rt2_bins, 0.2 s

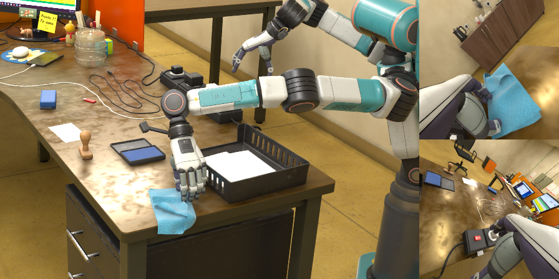R 546 79 171, 0 0 -100, 100 0 0, 93, tips 15 -10 122, 21 103 119, 4 105 123, -13 105 119, -28 101 98. L 594 631 18, -4 0 -100, 57 -82 -2, 43, tips 15 -17 123, 21 -75 123, 4 -76 123, -12 -75 120, -28 -77 107. Camera 167 2120 858, 22 -89 -41, -96 -26 5

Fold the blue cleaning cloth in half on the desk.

0 128 128 128 128 128 128 0 128 128 128 128 128 128 128 128 128 128 128 128 128 128 128 117 137 128 127 129 144 142 128 128 128 128 128 128 128 128 128 128 128 128 128 128 128
